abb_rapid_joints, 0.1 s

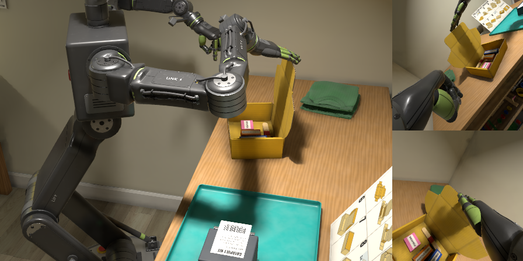R joints 91 36 -77 113 57 -75 68, 515 -42 1103, 13 18 -97, 96 22 17, 30, tips 55 104 74, 26 144 97, 4 154 102, -18 145 97, -40 123 85. L joints 59 90 -62 119 108 -38 -25, 425 297 1022, 19 -18 -97, -70 67 -26, 0, tips 21 -44 81, 18 -48 125, 6 -43 74, -10 -40 67, -22 -38 60. Torso joints 440. Base. Camera 67 -1422 1732, 14 85 -50, 98 -17 -2
T_ROB_R: MoveAbsJ [91.3,36.0,-77.1,112.5,57.0,-74.6,68.0], vmax, fine, tool0;
T_ROB_R: g_MoveTo 29.8;
T_ROB_R: Set_thumb [54.6,104.0,74.4];
T_ROB_R: Set_index [26.5,143.7,97.0];
T_ROB_R: Set_middle [4.4,153.8,101.9];
T_ROB_R: Set_ring [-17.7,144.7,97.5];
T_ROB_R: Set_little [-39.8,122.6,85.4];
T_ROB_L: MoveAbsJ [58.8,90.2,-61.8,119.3,107.7,-37.6,-24.6], vmax, fine, tool0;
T_ROB_L: g_MoveTo 0.0;
T_ROB_L: Set_thumb [21.5,-44.2,80.6];
T_ROB_L: Set_index [17.6,-47.9,124.6];
T_ROB_L: Set_middle [6.4,-43.4,74.3];
T_ROB_L: Set_ring [-9.8,-39.9,66.6];
T_ROB_L: Set_little [-22.0,-38.3,59.8];
Set_torso [440.5];
Set_base [0.0,0.0,0.0];

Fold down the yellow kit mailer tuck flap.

T_ROB_R: MoveAbsJ [91.3,36.2,-76.8,115.6,56.7,-76.4,70.3], vmax, fine, tool0;
T_ROB_R: g_MoveTo 29.6;
T_ROB_R: Set_thumb [55.7,103.6,74.4];
T_ROB_R: Set_index [27.0,143.0,97.5];
T_ROB_R: Set_middle [4.4,153.7,101.9];
T_ROB_R: Set_ring [-18.1,144.7,97.8];
T_ROB_L: Set_thumb [21.5,-44.3,80.7];
T_ROB_L: Set_index [17.2,-47.8,124.8];
T_ROB_L: Set_middle [6.4,-43.4,74.2];
T_ROB_L: Set_ring [-9.8,-39.9,66.5];
T_ROB_L: Set_little [-22.0,-38.3,59.7];
